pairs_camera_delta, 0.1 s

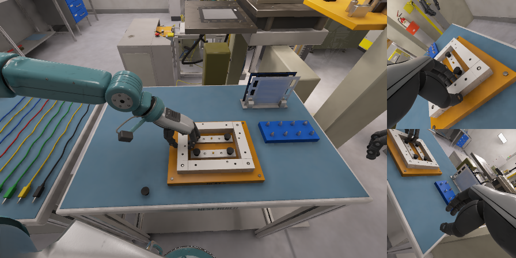R 417 70 344, -2 62 79, -46 -70 55, 29, tips 15 25 124, 23 68 125, 6 69 125. L -31 46 484, 5 63 78, -100 7 2, 26, tips 15 -25 124, 24 -65 125, 6 -66 125. Base. Head 18 50. Camera 446, 0 -64 -76

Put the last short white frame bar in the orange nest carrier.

R: position x=+0 y=+0 z=+0 grip=+1 thumb thumb_x=+0 thumb_y=+0 thumb_z=+0 index index_x=+0 index_y=+0 index_z=+0 middle middle_x=+0 middle_y=+0 middle_z=+0 | L: position x=+0 y=+0 z=+0 rotation rx=+0.0 ry=-0.1 rz=+0.1 grip=+4 thumb thumb_x=+0 thumb_y=+1 thumb_z=+0 index index_x=+0 index_y=-3 index_z=+0 middle middle_x=+0 middle_y=-3 middle_z=+0 | base forward=+0 left=+0 turn_left=+0.0
